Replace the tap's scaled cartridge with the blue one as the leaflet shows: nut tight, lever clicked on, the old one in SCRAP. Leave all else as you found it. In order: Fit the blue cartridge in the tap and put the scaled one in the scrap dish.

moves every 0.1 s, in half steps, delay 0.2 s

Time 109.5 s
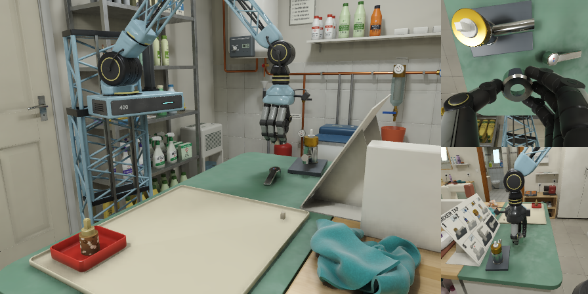C514 R554558539498600498454497411051t500467675i530527676m500541678r470526676e477412574

R585456510498446502500
R572470506498460500500
R552500507498472500500
R532524505500482500500
R512536502
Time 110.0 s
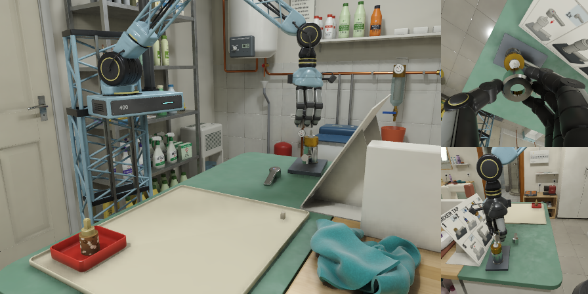C514 R576548541498600495502495400051t500467675i530527676m500541678r470526676e483419573

R500534500500498498500
R498526500
R498518500
hold
R500502500
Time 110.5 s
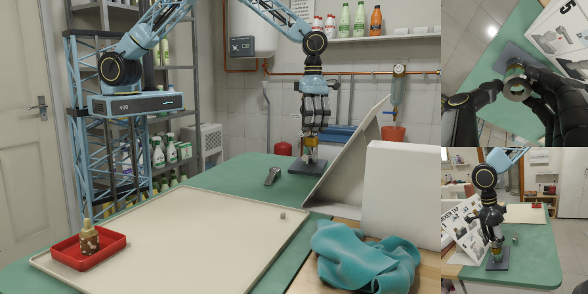C514 R578556542498600495508495400051t500467675i530527676m500541678r470526676e487423571

hold
R500500500
hold
R500500498
R503502496500500498500
R503506496
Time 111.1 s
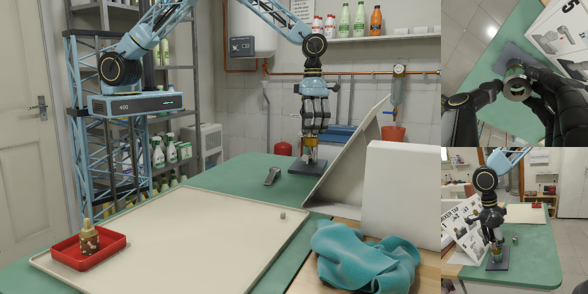C514 R578556542498600495508495400051t500467675i530527676m500541678r470526676e487423571

R500508500
R498510500
R498510500
R498510500
R498510500
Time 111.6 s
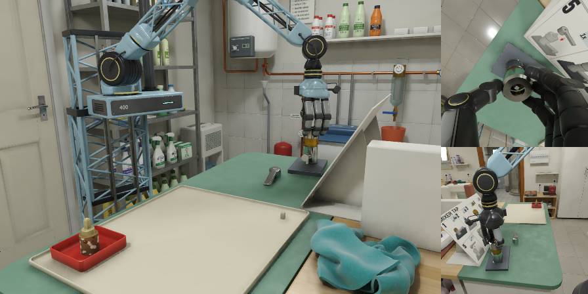C514 R579559541499600495508495400051t500467675i530527676m500541678r470526676e488424571

R500510500
R500510498
R500510498
R500510500
R500510500
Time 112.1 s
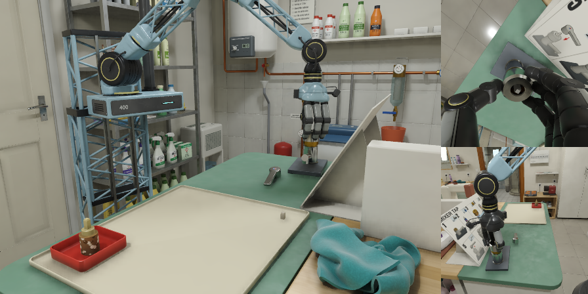C514 R579561541499600495508495400051t500467675i530527676m500541678r470526676e489425571

R500510500
R500510500
R500510500
R500510500
R500510500
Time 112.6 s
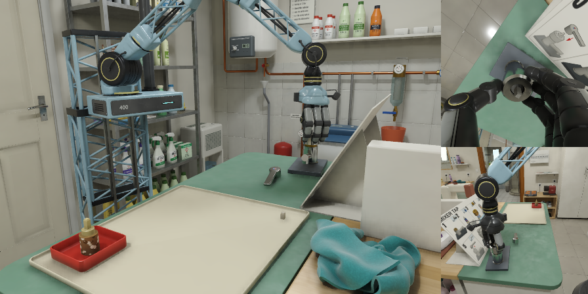C514 R579564541499600495508495400051t500467675i530527676m500541678r470526676e490427570

Re500504490
R500500500e500500500
hold
R500500500
hold
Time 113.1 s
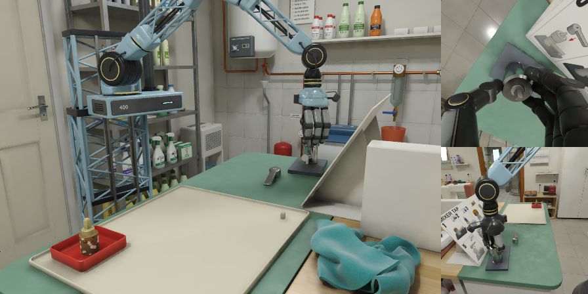C514 R579565541499600495508495400051t500467675i530527676m500541678r470526676e490427570

hold
hold
Rt500517495i500495499m500478495r500495499
Rt500508501i500504501m500484499r500509503
Rt500486508i500535507m500504503r500535507
Rt500458506i500570498m500528504r500572498
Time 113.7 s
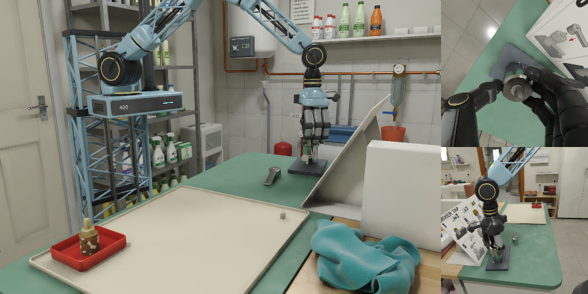C514 R579565541499600495508495400051t500466675i530527677m500541679r470527677e490427570

Rt500446500i500578486m500548499r500577484
Rt500455494i500561476r500555479
Rt500476494m500523495r500525486
Rt500489496i500515488m500508497r500514490
Rt500494498i500507494r500510493
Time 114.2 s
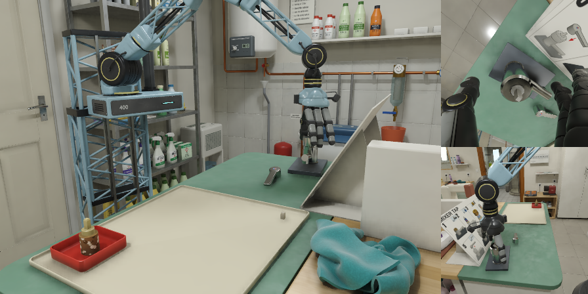C514 R579565541499600495508495400151t500413678i530618663m500588679r470614665e490427570

R498498500t500498498m500500499r500508493
R498486500t500503499m500495500
R498474500t500507499m500492500r500502498
R498462502t500509499m500490500
R498456500t500510500m500490500
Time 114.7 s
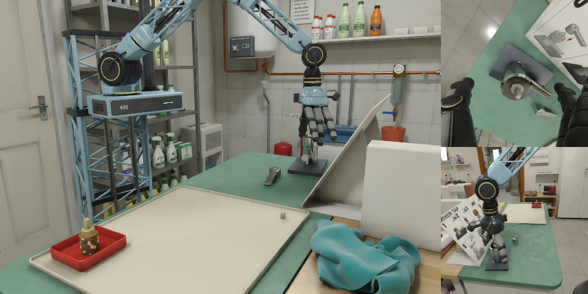C514 R579563541499600495508495400149t500413676i530625657m500585678r470624657e489426571

R491452492502492498500t500509500m500490500
R479456482503482496500t500508500m500490500
R455476464501472494500t500506500m500489500
R439500451503464492500t500506500m500489500
R432514444506458491500t500507500m500489500
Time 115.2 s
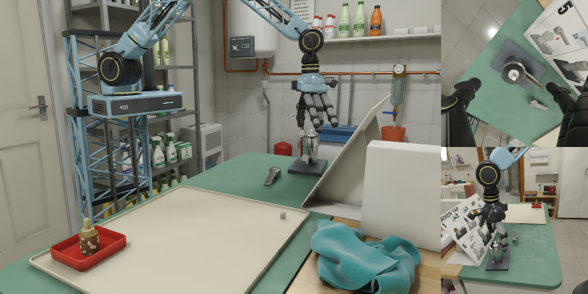C514 R574552538503600495520495402119t500426676i530625657m500568678r470625656e481418568

R433520442506454491500t500508500m500489500
R436520447506452491500t500508499m500489500
R439524451508452491500t500508499m500489500
R439526451508454491500t500509500m500495500e449504431
R439530451509454493500t500509500m500495500e453512429
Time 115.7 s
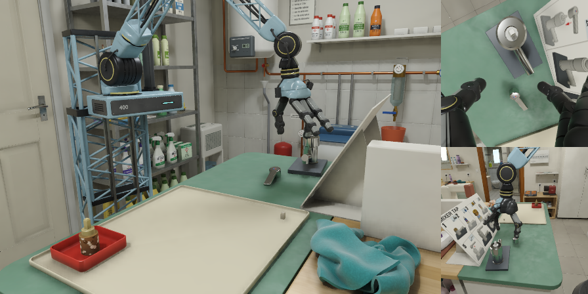C514 R557557524511599503559496420092t500436676i530625657m500552678r470625656e465414550

R441534454509454493500t500509500m500496500
R450552457509458493500t500509500
R463568467509464495500t500503500m500499500
R481566483507472497500t500506500i500498502m500487498r500497503
R491550492504482499500t500501500i500499500m500499500r500500501
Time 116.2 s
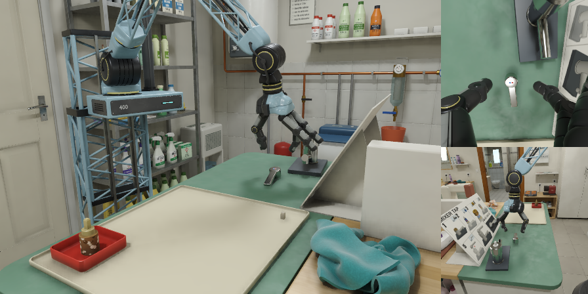C514 R543569513514598515586496449076t500447676i530625657m500546678r470625656e455422530

R496528499t500504500m500502500
Rt500503500i500502498
R500500500500500500500i500503497
Ri500503497r500501499
R500500498i500504497m500499500
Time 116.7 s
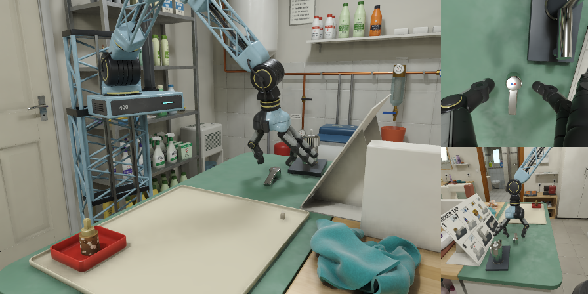C514 R542577512513597519590496457071t500451676i530621660m500545678r470623658e455427525

R500516498t500504500m500496500
R498536498500498498500t500507500m500492500
R498544498t500510500m500490500
R498536500t500512500m500489500
R500520502500498500500t500512500m500488500
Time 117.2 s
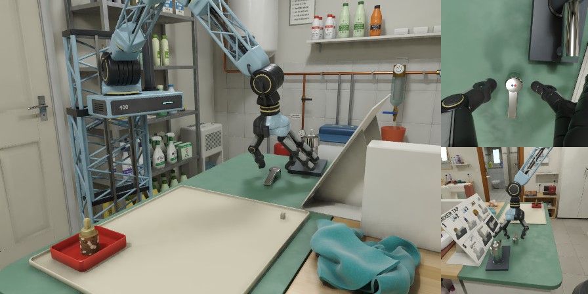C514 R542583511513597519590496457058t500457676i530624657m500539678r470623659e457431522

Rt500512500m500488500
Rt500512500m500489500
Rt500504499i500499501m500495499r500501499
Rt500511496i500495504m500482493r500498501
Rt500520492i500493506m500467485r500495504
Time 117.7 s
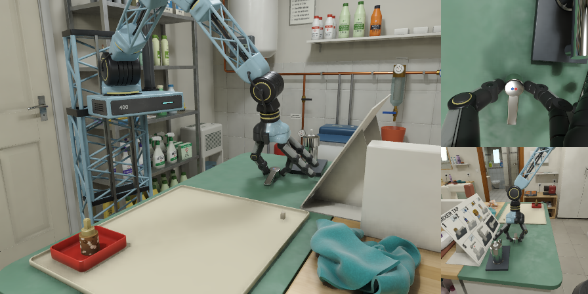C514 R542585512513597519591496458034t500470677i530624657m500527679r470623659e457433521

Rt500525489i500492506m500462481r500493506
Rt500524490i500492506m500463482r500494505
Rt500526489i500492506m500460481r500495503
Rt500526490i500492505r500495503
Ri500492505
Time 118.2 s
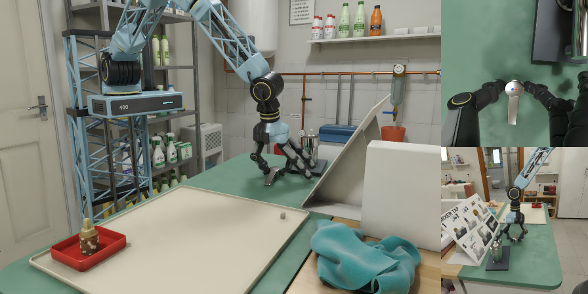C514 R542585512513597519591496458031t500471675i530613666m500526678r470611668e457433521

R500488500i500492505r500502499
R500474500i500492505
R502450500i500492505r500504497
R506428503498500502500
R518414511493502503500
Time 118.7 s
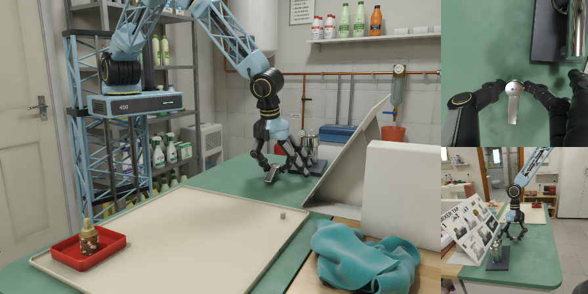C514 R542580512513597519591496458031t500471675i530601674m500526678r470606671e456430523

R532410526491502505500
R552420539491500507500
R567434550489500506500
R571446559489500506500
R573446561489500506500
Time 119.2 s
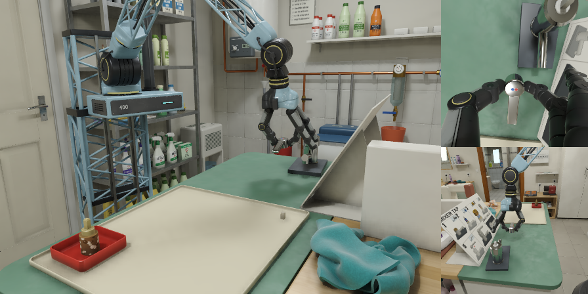C514 R552559519510599512590496458031t500471675i530598675m500526678r470602674e460418538

R573448561489500506500e545496560
R575450561489500506500e545502556
R572460557489500504500
R562472551491500505500
R545498536
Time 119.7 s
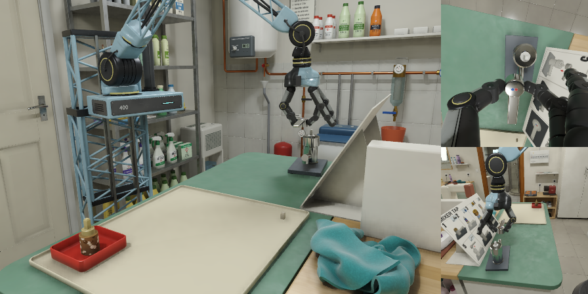C514 R572546535504600502590497458031t500471675i530598675m500526678r470602674e472417554

R529524523496500501500
R512532510
R505526505
R500514498
R498504498
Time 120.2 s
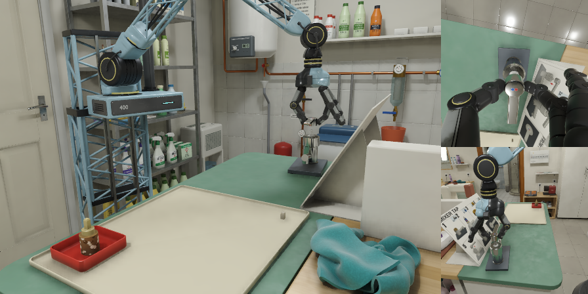C514 R579550541502600499591497458031t500471675i530598675m500526678r470602674e479422558

hold
hold
hold
R500500500505500497500
R498500500511498494500
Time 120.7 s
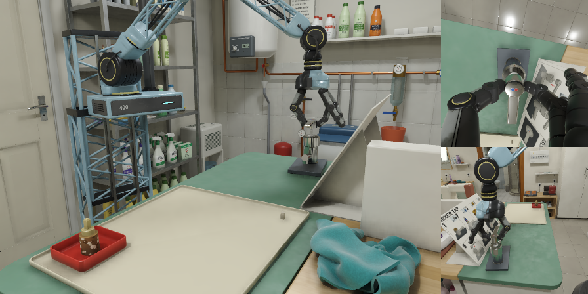C514 R579551540503600499591497458031t500471675i530598675m500526678r470602674e480422558

R496500497515498492500
R499500496515498492500
R500502498515496492500
R500504500515496492500
R498504500511498494500
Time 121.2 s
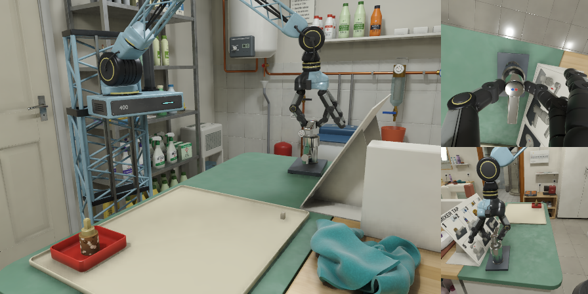C514 R579551540509599511591496459031t500471675i530598675m500526678r470602674e475423550

R498506500
R500508502
R500508500
R498510498
R498514498
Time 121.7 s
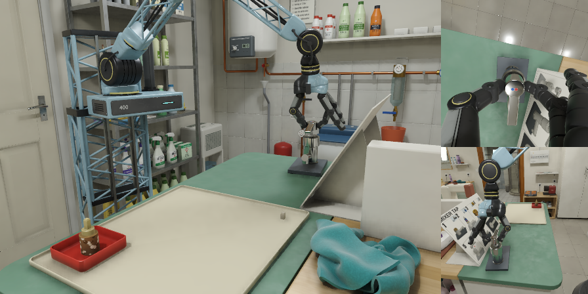C514 R579552541511598515592496460031t500472675i530598675m500526678r470602674e474424546

R498518498
R500500498
hold
hold
hold
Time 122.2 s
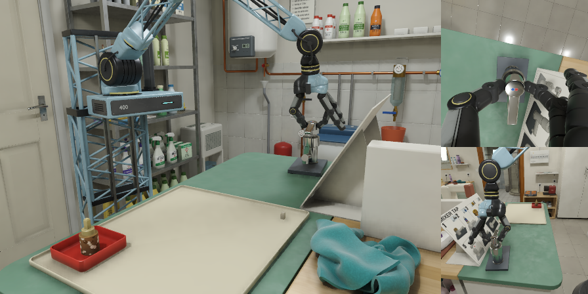C514 R579552540511598515592496460031t500472675i530598675m500526678r470602674e474424546

hold
hold
R498494498
R498490498
R500490498
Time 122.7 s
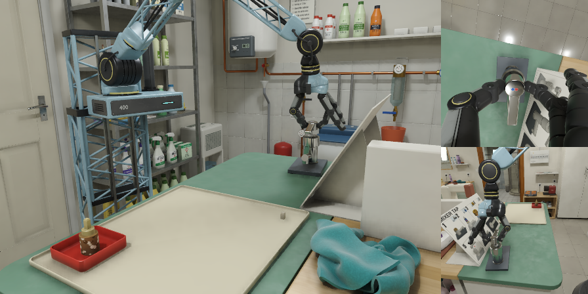C514 R579552540511598515592496460031t500472675i530598675m500526678r470602674e474424546

R500494500
hold
hold
hold
R500500500495502503500
R500500502489502506500
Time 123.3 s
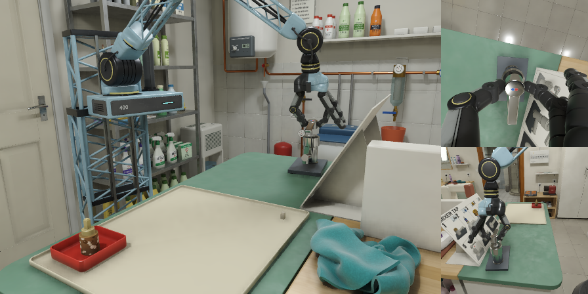C514 R579551540511598515592496460031t500472675i530598675m500526678r470602674e474423547

R499500506485502508500
R497500504484502510500
R498500502484502510500
R500500502485500508500
R499504504489500504500
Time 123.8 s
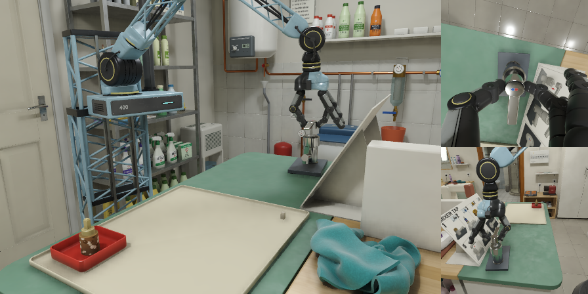C514 R579551540504600504591497458031t500472675i530598675m500526678r470602674e478422555

R500508502
R498510498
R500510500
R500510502
R498512502
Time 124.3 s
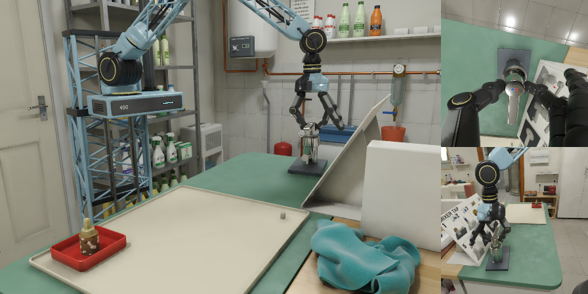C514 R579553541503600499591497458031t500472675i530598675m500526678r470602674e480423558

R498514502
R498514502
R498512502
R498512502
R498508502
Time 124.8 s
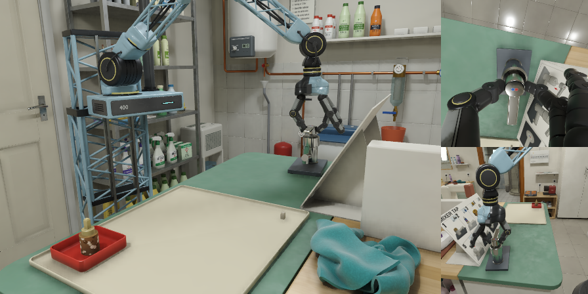C514 R579556540503600499591497458031t500472675i530598675m500526678r470602674e481424558

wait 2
Rt500520493m500469487r500505497
Rt500507498m500489497r500502499
R497504504t500499500m500500501r500501500
Rm500499500
Rt500499500m500499500
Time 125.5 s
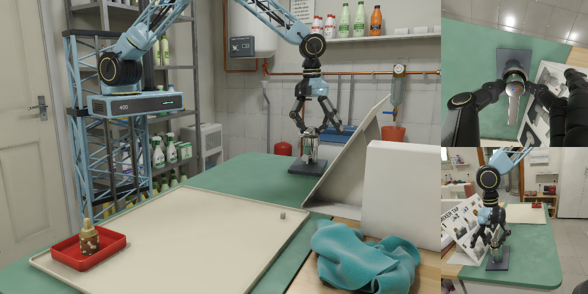C514 R579557540503600499591497458033t500471675i530598675m500528678r470603674e481424558

R500500502t500499500m500499499r500498501
R498484500t500496500i500505497m500502499r500503499
R498466500t500491500i500512493m500506499r500510493
R498444500t500489500i500515490m500511499r500516489
R500426500t500488501i500515490m500512500r500511492
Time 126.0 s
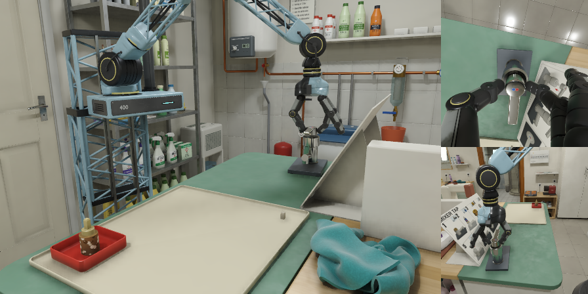C514 R579554541503600499591497458041t500467675i530603673m500531678r470606672e480423558

R502412500t500488501i500514489m500511501
R502410500t500488501i500511492m500510501r500510492
R500428498t500487500i500507494m500510500
R498454498t500487500i500504497m500511500r500507494
R500478500t500487500m500512500
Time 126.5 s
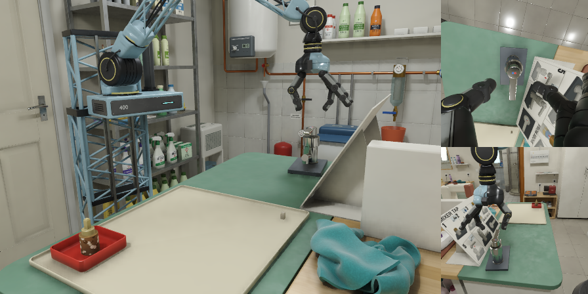C514 R579533541503600499591497458075t500450676i530623659m500548678r470621660e474414561

Rm500509500
hold
hold
hold
hold
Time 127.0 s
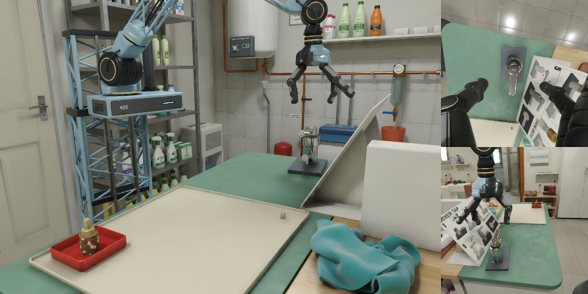C514 R579530541503600499591497458099t500438676i530625657m500560678r470625657e473414562

hold
hold
hold
hold
hold
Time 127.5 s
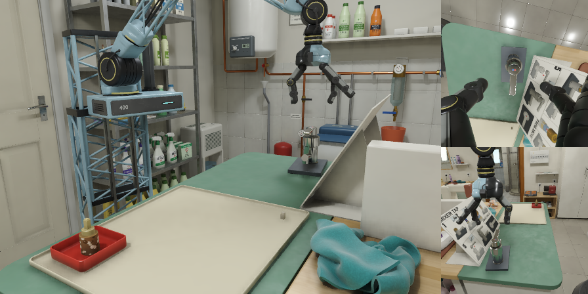C514 R579530541503600499591497458099t500437676i530625657m500560678r470625657e473414562

hold
